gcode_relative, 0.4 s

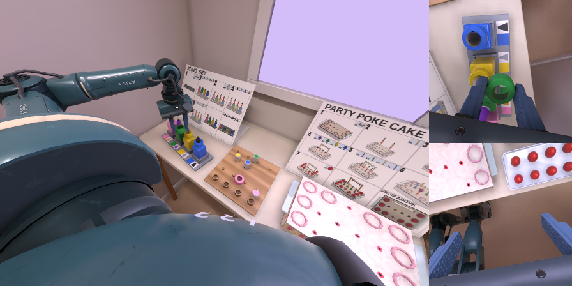R 300 -361 293, 0 0 -100, 0 -100 0, 110. L 350 421 170, 0 0 -100, -90 43 0, 37. Base. Head 38 46. Camera 93 50 533, 55 43 -72, 62 -79 0

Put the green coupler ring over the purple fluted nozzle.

T2 G91 G1 X35.7 Y51.4 Z5.9 A0.0 B0.0 C40.4 S33.1
